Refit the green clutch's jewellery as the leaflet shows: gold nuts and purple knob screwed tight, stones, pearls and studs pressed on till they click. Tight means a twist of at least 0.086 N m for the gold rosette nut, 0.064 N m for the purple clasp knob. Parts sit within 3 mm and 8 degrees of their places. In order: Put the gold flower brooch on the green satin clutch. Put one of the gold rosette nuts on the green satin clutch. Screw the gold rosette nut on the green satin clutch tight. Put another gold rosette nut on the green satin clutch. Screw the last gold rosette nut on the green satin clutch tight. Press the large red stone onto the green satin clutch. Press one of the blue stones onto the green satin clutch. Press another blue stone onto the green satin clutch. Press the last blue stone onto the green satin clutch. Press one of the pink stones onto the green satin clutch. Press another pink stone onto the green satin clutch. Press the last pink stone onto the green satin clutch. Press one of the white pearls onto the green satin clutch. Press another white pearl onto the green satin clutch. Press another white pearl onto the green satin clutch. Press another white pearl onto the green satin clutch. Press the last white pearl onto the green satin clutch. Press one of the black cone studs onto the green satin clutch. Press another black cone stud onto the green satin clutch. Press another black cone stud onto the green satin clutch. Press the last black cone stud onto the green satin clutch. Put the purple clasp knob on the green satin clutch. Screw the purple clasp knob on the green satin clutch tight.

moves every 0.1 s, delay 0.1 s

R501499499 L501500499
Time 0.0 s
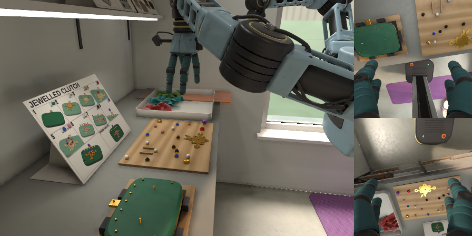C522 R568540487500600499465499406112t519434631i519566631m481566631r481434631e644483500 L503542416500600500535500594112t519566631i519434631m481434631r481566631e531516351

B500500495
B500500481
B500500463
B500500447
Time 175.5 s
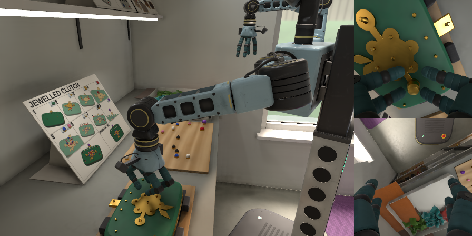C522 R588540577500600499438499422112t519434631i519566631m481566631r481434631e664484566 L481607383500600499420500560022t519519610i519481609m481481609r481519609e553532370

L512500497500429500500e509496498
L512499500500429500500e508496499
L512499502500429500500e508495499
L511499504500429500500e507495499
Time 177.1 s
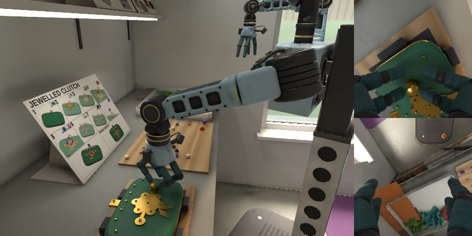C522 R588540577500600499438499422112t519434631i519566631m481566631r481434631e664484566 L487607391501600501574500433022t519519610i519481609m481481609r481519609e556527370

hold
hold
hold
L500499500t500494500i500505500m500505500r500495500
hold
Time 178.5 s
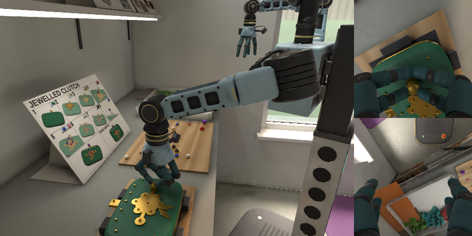C522 R588540577500600499438499422112t519434631i519566631m481566631r481434631e664484566 L486607391500600501579500439000t519506609i519492610m481486609r481514609e555527370

Li500503497
L501500499500504500500m500504498
L502500498500512500500
L503500497500524500500
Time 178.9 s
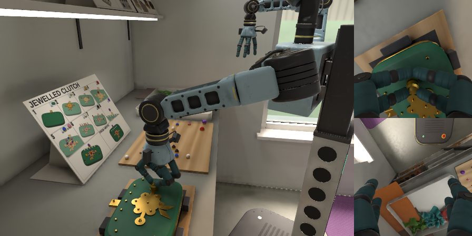C522 R588540577500600499438499422112t519434631i519566631m481566631r481434631e664484566 L486607391500600501579500438000t519506608i519493608m481487609r481513609e555527370

L505500495500537500500
L505501493500547500500e507501498
L505501492500552500500e506502498
L504501491500554500500r500496498e506503498
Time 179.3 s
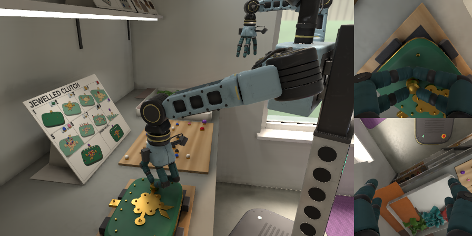C522 R588540577500600499438499422112t519434631i519566631m481566631r481434631e664484566 L487607389500600501553500415000t519506608i519493608m481487609r481513609e557527370

L502501491500554500500e503502499
L501501491500554500500e501503500
L500501492500554500500e500503500
L499501492500554500500e499503500
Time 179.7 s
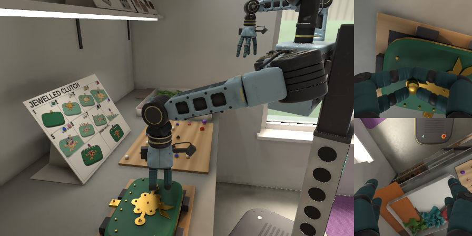C522 R589540577500600499438499422112t519434631i519566631m481566631r481434631e664484566 L488607387500600501496501400000t519506608i519493608m481487609r481513609e558528369

L497501492500554500500e498503500
L496501493499554500500e497503500
L495500494499554500500e496504500
L494500495499554500500e494504501
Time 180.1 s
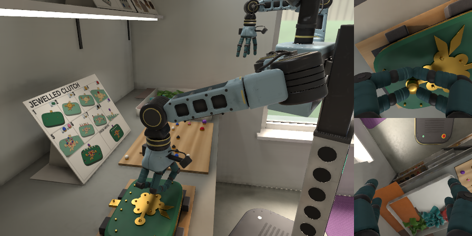C522 R589540577500600499438499422112t519434631i519566631m481566631r481434631e664484566 L487607384500600501440501420000t519506608i519493608m481487609r481513609e558529369

L494500496499554500500e494504501
L493500498500554500500e494504501
L493500499500554500500e493503501
L493501500500554500500e493503501
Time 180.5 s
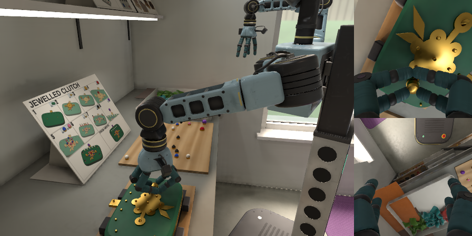C522 R588540577500600499438499422112t519434631i519566631m481566631r481434631e664484566 L485607383501600500405501469000t519506608i519493608m481487608r481513609e557530369

L493501501499554500500e493503501
L494501502499554501500r500497498e493504501
L494501504499554501500e494503501
L494501505500554501500e493503502
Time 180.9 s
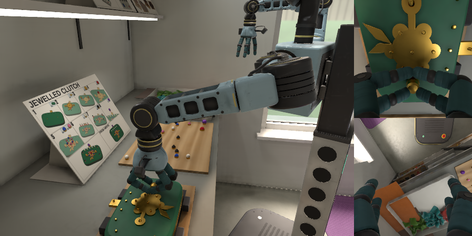C522 R588540577500600499438499422112t519434631i519566631m481566631r481434631e664483566 L482607383501600500404501529000t519506608i519493608m481488608r481512608e554531370

L494501506500554500500e493503502
L495501507500554500500e493503502
L496501507500554500500e495503501
L497502508500554501500e496502501
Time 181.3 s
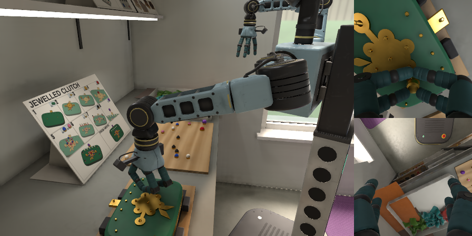C522 R588540577500600499438499422112t519434631i519566631m481566631r481434631e664484566 L480607384500600500438501578000t519506608i519493608m481488608r481512608e552532370

L498501509500554501500e496502501
L500501509500554501500e499501500
L501501509500554500500e499501500
L502501509500554500500e500501500
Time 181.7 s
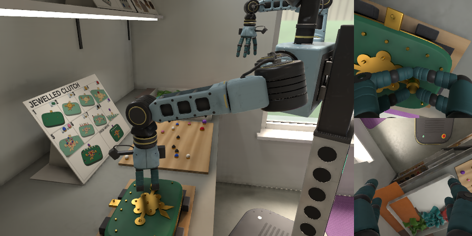C522 R589540577500600499438499422112t519434631i519566631m481566631r481434631e664484566 L479607387500600500493500600000t519506608i519493608m481488608r481512608e551533371

L504501509500554500500e501501500
L505501508500554500500e503501499
L507501507501554500500e504500499
L507501506501553500500e504499499
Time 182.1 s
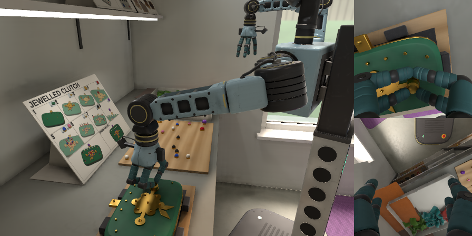C522 R588540577500600499438499422112t519434631i519566631m481566631r481434631e664484566 L480607389500600499552501586000t519506608i519493608m481487608r481512608e551533371

L508501505501553500500e506500498
L509501505500554500500e506500498
L509501504500554500500e506499498
L509501503500550500500e505499499
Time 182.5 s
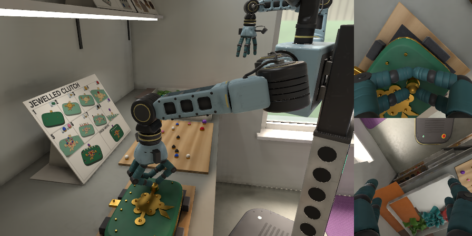C522 R588540577500600499438499422112t519434631i519566631m481566631r481434631e664484566 L481607391499600500591500541000t519506608i519493608m481487608r481512608e553533370

L508501502501541500500e505500499
L506501501501529500500
hold
L502501501500507500500
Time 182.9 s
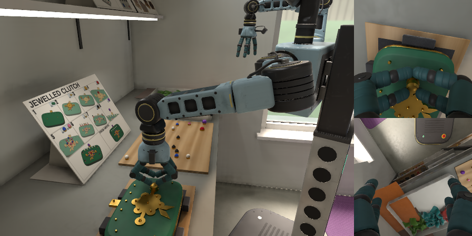C522 R588540577500600499438499422112t519434631i519566631m481566631r481434631e664484566 L484607391499600500600501493000t519506608i519493608m481487608r481512608e555532370

hold
hold
hold
Lt500500499i500501499m500503499r500498499
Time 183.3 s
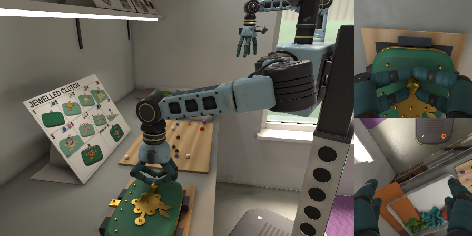C522 R588540577500600499438499422112t519434631i519566631m481566631r481434631e664484566 L484607391499600500599501486000t519506608i519493608m481487608r481512608e555532370

Lt500505500i500496500m500499500r500502500
Lt500511501i500490501m500495501r500506501
Lt500512501i500488501m500494501r500507501
Li500491501m500494501r500506501
Lr500503501
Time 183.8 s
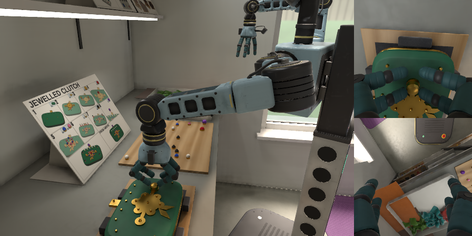C522 R588540577500600499438499422112t519434631i519566631m481566631r481434631e664484566 L484608392500600500599500486017t519517609i519484609m481483608r481517608e555532370

hold
hold
L500499500500493500500
L499499501500483500500
L496499500500466500500
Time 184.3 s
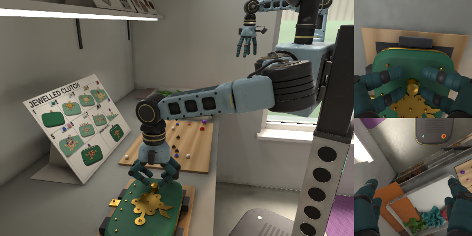C522 R588540577500600499438499422112t519434631i519566631m481566631r481434631e664484566 L484608392500600501600500490022t519519609i519481609m481480609r481519609e554532370

L493499499500449500500e492502502
L491499497500437500500e492502502
L492499495500430500500m500501500e492503502
L493499493500428500500e496501501
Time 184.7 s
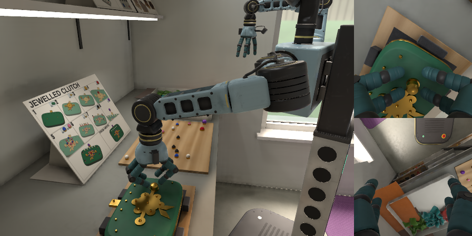C522 R588540577500600499438499422112t519434631i519566631m481566631r481434631e664484566 L481608391500600500590500544022t519519609i519481609m481480609r481519609e552532370

L494499491500427501500e497500501
L496499490500427501500e497500501
L498499489499427501500e500499500
L500499489499427500500e500499500
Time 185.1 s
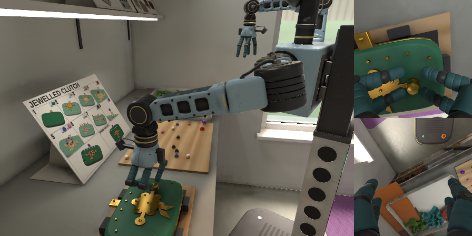C522 R588540577500600499438499422112t519434631i519566631m481566631r481434631e664484566 L479608388500600500529500596022t519519609i519481609m481481609r481519609e551533371

L502499489500427500500e503498499
L504500490500426500500e504498499
L507500490500426500500e507497498
L509500492499427500500e508496498
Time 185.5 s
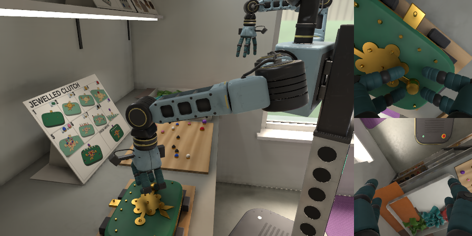C522 R588540577500600499438499422112t519434631i519566631m481566631r481434631e664484566 L479608385500600500450500586022t519519609i519481609m481481609r481519609e551532370

L510499493499427500500e509496498
L512499496500427500500e509495498
L513499497500427500500e510495498
L513498500500427500500e510495498
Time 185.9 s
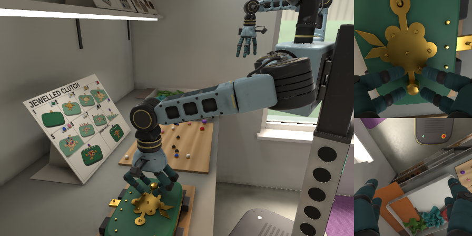C522 R588540577500600499438499422112t519434631i519566631m481566631r481434631e664484566 L482608383500600499402500522022t519519609i519481609m481481609r481519609e554531370

L512499502500427500500e508495499
L511499504500427500500e507496499
L510500506500427500500e505496500
L509499508500426500500e504496500
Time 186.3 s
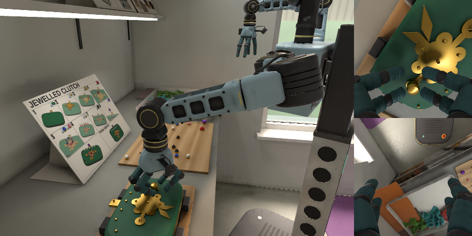C522 R588540577500600499438499422112t519434631i519566631m481566631r481434631e664484566 L486608383500600500417500444022t519519609i519481609m481481609r481519609e557529369

L507499510500426500500e502496500
L505499512501427500500e500496501
L503499512501427500500e497497501
L500500512501427500500e496498501
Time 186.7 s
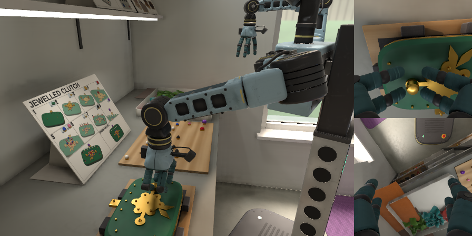C522 R588540577500600499438499422112t519434631i519566631m481566631r481434631e664484566 L488608386500600500485500401022t519519609i519481609m481481609r481519609e558528369

L498499511501427500500e494499501
L497499509500433500500e493499502
L497499507500444500500e494500502
L497499505500460500500
